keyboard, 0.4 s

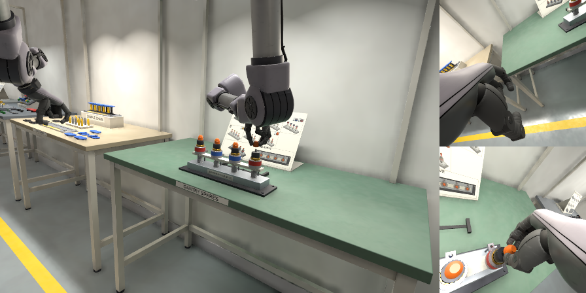R 144 197 932, 0 100 0, 99 0 13, 15, tips 15 32 124, 22 62 125, 5 62 124, -12 42 58, -27 39 53. L -599 170 934, 0 100 0, -35 0 -94, 26, tips 16 -18 109, 23 -75 110, 5 -43 74, -11 -40 66, -27 -38 59. Base. Camera 1235, 1 23 97, 100 -5 0

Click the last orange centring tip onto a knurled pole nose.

R> d1 f2 x15 thumb 0 1 0 index 0 -1 0 middle 0 -1 0 ring 0 1 -2 little 0 2 -1
